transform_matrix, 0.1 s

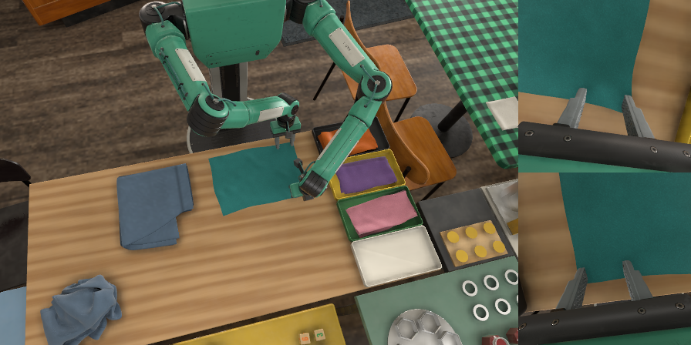R 407 128 28, 25 -1 -97, 0 -100 1, 50. L 620 128 29, -26 1 -97, 1 100 0, 50. Base. Camera 1044 -190 1293, -39 13 -91, 25 97 3
right matrix: 0.968 -0.004 0.252 0.407 -0.002 -1.000 -0.007 0.128 0.252 0.007 -0.968 0.028; gripper: 0.050
left matrix: -0.966 0.010 -0.258 0.620 0.009 1.000 0.006 0.128 0.258 0.003 -0.966 0.029; gripper: 0.050
base: 0.000 0.000 0.000

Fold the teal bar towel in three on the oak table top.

right matrix: 0.967 -0.005 0.253 0.407 -0.003 -1.000 -0.008 0.128 0.253 0.007 -0.967 0.019
left matrix: -0.966 0.009 -0.259 0.621 0.008 1.000 0.007 0.128 0.259 0.004 -0.966 0.019
